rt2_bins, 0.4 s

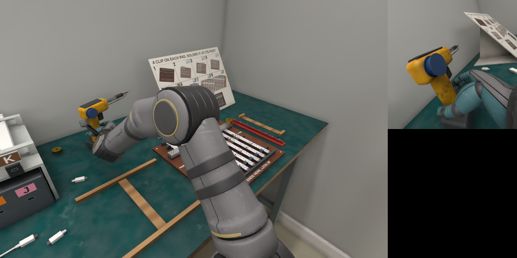R 701 -15 60, 88 32 -34, 34 -94 0, 48, tips 13 9 105, 18 69 106, 3 68 105. Base. Camera 21 172 450, 61 -60 -52, -69 -72 2

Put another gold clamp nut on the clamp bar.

0 128 128 128 128 128 128 144 128 132 128 128 123 128 128 123 128 128 128 128
